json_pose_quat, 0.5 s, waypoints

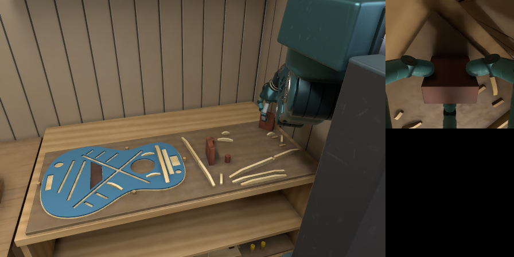R 624 -259 60, 0 0 -100, -98 -18 0, 46, tips 0 -30 138, 27 16 138, -27 16 138. Base. Camera -330 361 665, 82 -24 -52, -28 -96 0
{"arm": {"position": [0.624, -0.259, 0.060], "rotation": [0.001, -0.768, 0.641, 0.000], "gripper": 0.046, "thumb": [0.000, -0.030, 0.138], "index": [0.027, 0.016, 0.138], "middle": [-0.027, 0.016, 0.138]}, "base": [0.000, 0.000, 0.000]}

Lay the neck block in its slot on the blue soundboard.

{"arm": {"gripper": 0.025, "thumb": [0.000, -0.027, 0.135], "index": [0.022, 0.012, 0.135], "middle": [-0.022, 0.013, 0.134]}}
